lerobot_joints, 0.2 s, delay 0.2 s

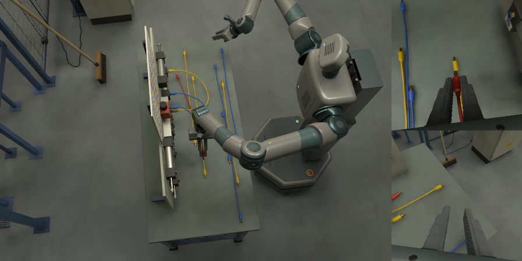R joints 127 73 -120 140 -119 94 -74, 515 -458 1069, 51 -40 -76, -66 -75 -4, 26. L joints 107 19 -117 86 -86 94 -30, 670 206 985, 2 46 -89, 100 -4 1, 15. Torso joints 695. Base. Camera 706 783 2715, -1 -38 -93, -99 11 -4
{"right_j1.pos": 126.8, "right_j2.pos": 72.8, "right_j3.pos": -120.4, "right_j4.pos": 140.0, "right_j5.pos": -119.0, "right_j6.pos": 94.5, "right_j7.pos": -73.8, "right_grip.pos": 21, "left_j1.pos": 107.2, "left_j2.pos": 18.9, "left_j3.pos": -117.2, "left_j4.pos": 85.9, "left_j5.pos": -86.0, "left_j6.pos": 93.8, "left_j7.pos": -30.5, "left_grip.pos": 11, "t1.pos": 695.3, "forward.pos": 0.0, "left.pos": 0.0, "turn_left.pos": 0.0}

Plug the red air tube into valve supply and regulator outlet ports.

{"right_j1.pos": 126.7, "right_j2.pos": 72.9, "right_j3.pos": -120.5, "right_j4.pos": 140.0, "right_j5.pos": -119.1, "right_j6.pos": 94.5, "right_j7.pos": -73.8, "right_grip.pos": 21, "left_j1.pos": 111.7, "left_j2.pos": 25.1, "left_j3.pos": -123.8, "left_j4.pos": 90.2, "left_j5.pos": -93.4, "left_j6.pos": 95.0, "left_j7.pos": -37.5, "left_grip.pos": 0, "t1.pos": 695.6, "forward.pos": 0.0, "left.pos": -0.1, "turn_left.pos": 0.0}
